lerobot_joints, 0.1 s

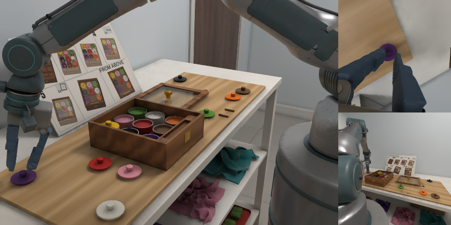R joints -48 51 69 4 45 78, 523 566 857, 14 22 -97, 51 82 26, 24. Torso joints 107. Base. Camera -175 806 1270, 63 -66 -41, -72 -69 0
{"j1.pos": -48.2, "j2.pos": 51.3, "j3.pos": 69.2, "j4.pos": 3.6, "j5.pos": 44.8, "j6.pos": 77.7, "grip.pos": 26, "t1.pos": 106.8, "forward.pos": 0.0, "left.pos": 0.0, "turn_left.pos": 0.0}

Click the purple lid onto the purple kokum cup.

{"j1.pos": -48.2, "j2.pos": 52.5, "j3.pos": 69.9, "j4.pos": 3.7, "j5.pos": 42.9, "j6.pos": 77.5, "grip.pos": 26, "t1.pos": 106.7, "forward.pos": 0.1, "left.pos": -0.1, "turn_left.pos": 0.0}
